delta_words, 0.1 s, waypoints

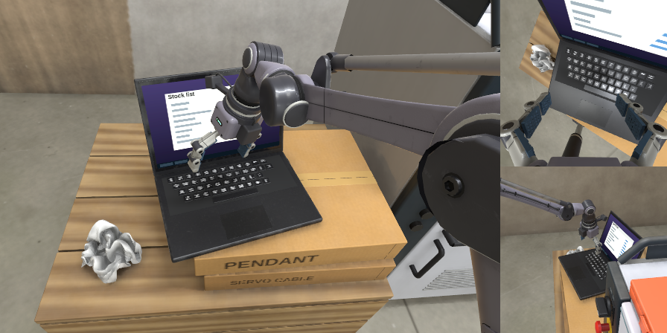R -22 466 453, -26 96 5, 79 18 59, 106. Camera 1368, 6 72 69, 100 -9 0

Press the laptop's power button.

R right 50 down 10 away 30 tipnear 1 cw 4 tipleft 2
